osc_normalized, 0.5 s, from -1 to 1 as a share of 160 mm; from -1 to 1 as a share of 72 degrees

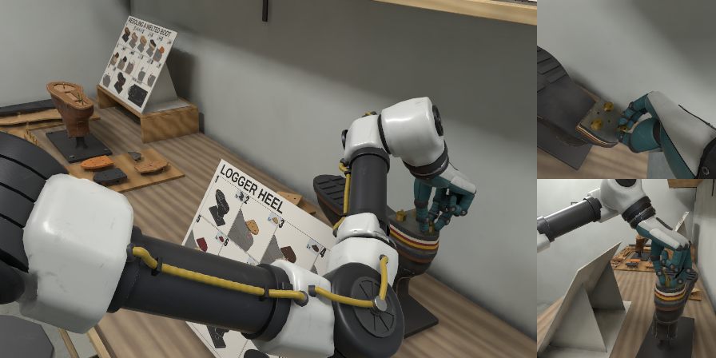R 463 -639 237, 0 -1 -100, 60 -80 0, 7, tips 16 36 124, 24 57 125, 6 57 125, -10 40 58, -21 40 53. Base. Camera -267 -396 658, 90 4 -44, 7 -100 4

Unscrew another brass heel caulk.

[-0.002, -0.002, 0.008, -0.001, 0.005, 0.619, 1.00, 0.000, 0.000, 0.000, 0.000, 0.000, 0.000, 0.000, 0.000, 0.000, -0.006, 0.011, -0.009, -0.002, 0.008, -0.012, 0.000, 0.000, 0.000]
